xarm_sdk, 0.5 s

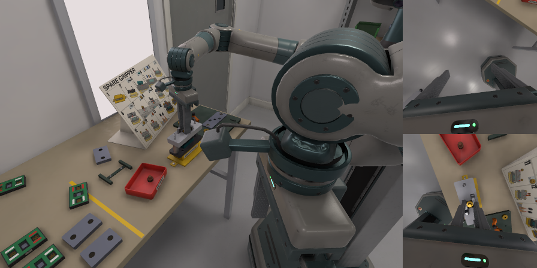R 610 -117 125, 0 0 -100, 52 -85 0, 24. L 462 429 276, 0 0 -100, 0 -100 0, 128. Base. Camera 563 588 604, -2 -81 -59, -100 3 -1
right.set_servo_cartesian([609.6, -117.0, 124.6, 180.0, 0.1, 31.6])
right.set_gripper_position(156)
left.set_servo_cartesian([462.1, 429.2, 275.8, 179.9, 0.1, 0.1])
left.set_gripper_position(850)
base.move(0.0, 0.0, 0.0)

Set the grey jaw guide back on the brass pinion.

right.set_servo_cartesian([606.0, -122.9, 153.8, 180.0, 0.2, 33.6])
right.set_gripper_position(394)
left.set_servo_cartesian([462.2, 429.2, 275.8, 180.0, 0.1, 0.1])
base.move(-0.1, -0.1, 0.0)
